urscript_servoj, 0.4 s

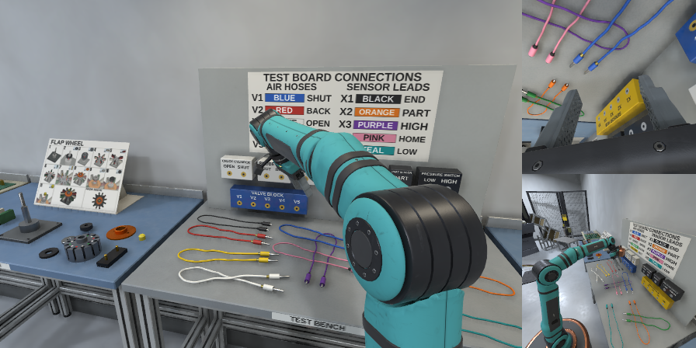R joints -24 6 85 -30 86 85, 722 169 212, 25 -44 -86, 86 51 -1, 62. Base. Camera -167 163 563, 93 14 -33, 14 -99 -1
servoj([-0.4145, 0.1076, 1.4878, -0.5256, 1.4925, 1.4793])
rq_move(111)
set_base([0.000, 0.000, 0.0000])

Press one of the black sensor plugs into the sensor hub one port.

servoj([-0.5118, 0.2644, 1.4094, -0.6244, 1.6212, 1.8224])
rq_move(134)
